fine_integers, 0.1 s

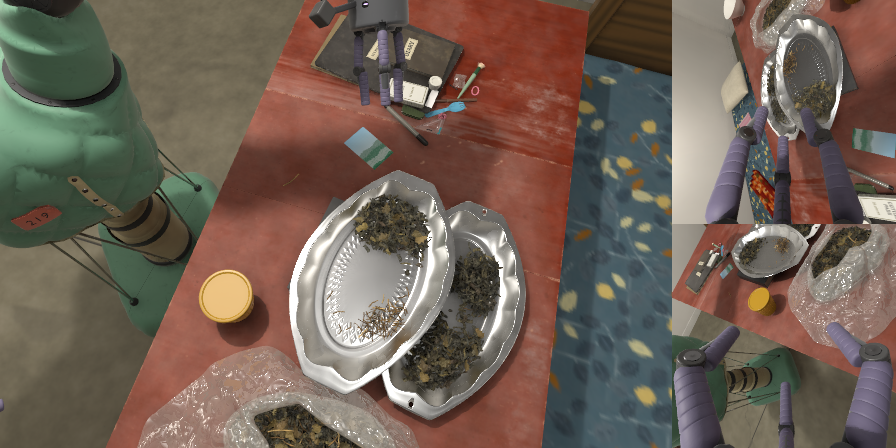R 540 -83 253, -1 77 -64, 100 3 3, 102. L 349 539 299, 71 -27 -65, -63 -64 -43, 44. Camera 664 287 805, -31 18 -93, 47 88 1
53974,-8271,25321,-16644,-17375,-8089,10194,34866,53932,29902,-24522,12766,-12671,4399

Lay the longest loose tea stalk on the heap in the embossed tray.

53980,-8270,25318,-16637,-17373,-8107,10197,33031,50808,26928,-24015,13385,-9920,4398
